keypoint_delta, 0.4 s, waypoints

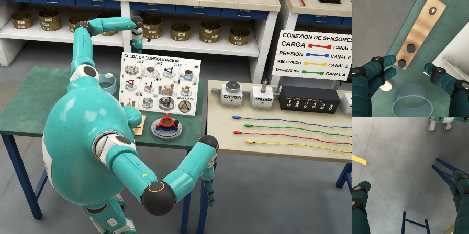R 144 1099 838, 0 100 0, -42 0 91, 126, tips 0 -75 146, 12 74 147, -12 74 147. L -175 1120 1762, -1 100 0, 42 1 -91, 45, tips 0 31 145, 12 -31 147, -12 -31 146. Base. Camera 1260, 3 66 75, 100 -4 0

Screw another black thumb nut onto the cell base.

R500500500i500500500m500500500 L502603498502501497499501505t500500500m500500500 B500500500
